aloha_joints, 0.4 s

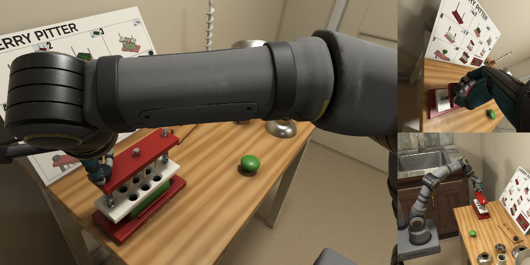R joints -1 24 40 78 -52 83 92, 510 158 147, -1 1 -100, 69 -73 -1, 21, tips 12 22 104, 21 55 105, 6 55 104. Torso joints 389. Base. Camera 230 303 456, 45 -64 -62, -79 -61 5
[-0.022, 0.411, 0.705, 1.368, -0.900, 1.450, 1.606, 0.25, 0.012, 0.022, 0.104, 0.021, 0.055, 0.105, 0.006, 0.055, 0.104, 0.389, 0.000, 0.000, 0.000]

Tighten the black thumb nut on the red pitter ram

[-0.262, 0.729, 0.601, 0.875, -0.954, 1.964, 2.040, 0.09, 0.013, 0.022, 0.104, 0.021, 0.055, 0.106, 0.006, 0.054, 0.104, 0.389, 0.000, 0.000, 0.000]
